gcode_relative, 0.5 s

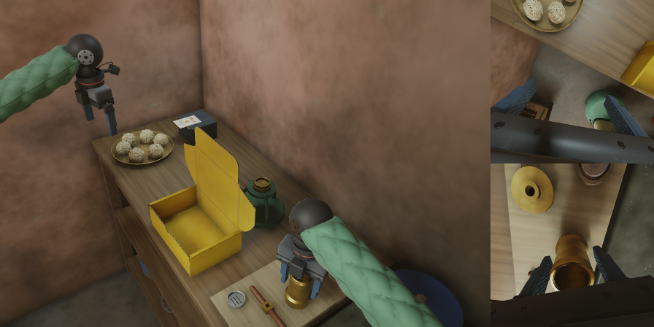R 705 -67 64, 0 0 -100, 15 -99 0, 66. L 641 601 248, 0 0 -100, 0 -100 0, 110. Base. Camera 208 -313 804, 61 52 -59, 66 -75 3

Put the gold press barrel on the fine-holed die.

T1 G91 G1 X0.0 Y0.3 Z-4.5 A0.1 B0.1 C0.0 S26.4
